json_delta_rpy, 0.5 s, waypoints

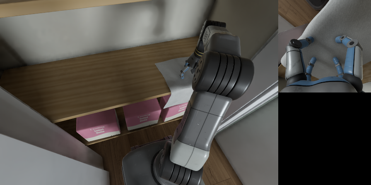R 363 -244 862, 1 -1 -100, 100 1 1, 75, tips 0 -44 123, 44 0 122, 0 45 123, -45 0 123. Camera 10 128 1338, 55 -16 -82, -28 -96 0

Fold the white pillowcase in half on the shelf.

{"arm": {"position": {"x": 17.0, "y": 0.9, "z": -3.6}, "rotation": {"roll": 0.0, "pitch": 0.1, "yaw": 0.0}, "thumb": {"thumb_x": 0.0, "thumb_y": -0.8, "thumb_z": 0.5}, "index": {"index_x": 0.8, "index_y": 0.0, "index_z": 0.7}, "middle": {"middle_x": 0.0, "middle_y": 0.3, "middle_z": 0.2}, "ring": {"ring_x": -0.4, "ring_y": 0.0, "ring_z": 0.3}}}
